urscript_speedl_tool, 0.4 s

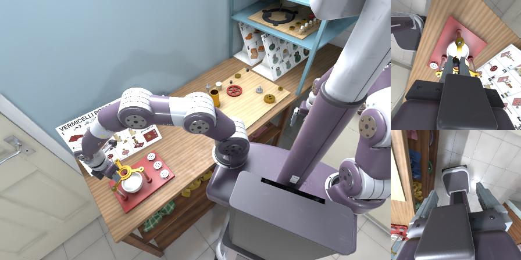R 399 767 566, 0 100 0, 90 0 -43, 94. L -423 755 359, 1 100 0, -87 0 50, 17. Base. Camera 948, -9 79 60, 99 12 0

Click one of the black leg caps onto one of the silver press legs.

speedl(in_tool([-0.001, 0.000, 0.000, 0.00, 0.00, 0.00]), a=5) # right
rq_move(0) # right
speedl(in_tool([0.065, 0.007, 0.023, -0.01, 0.00, -0.17]), a=5) # left
rq_move(234) # left
set_base([0.000, 0.000, 0.000])
